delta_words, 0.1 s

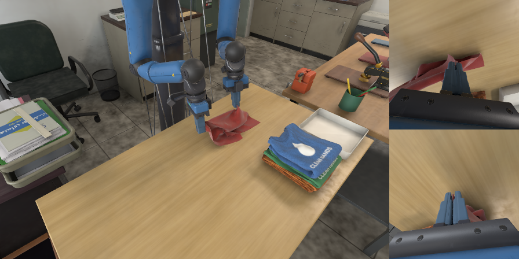R 25 548 621, 13 98 -13, -32 16 93, 6. L 182 559 798, 12 98 -13, 97 -9 23, 2. Base. Camera 650, 0 66 75, 100 0 0

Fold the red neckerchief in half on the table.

R right 14 up 26 near 4 tipnear 2 cw 6 tipright 3 close 4 L right 24 up 33 near 17 tipnear 2 cw 5 tipright 3 close 1 B500500500
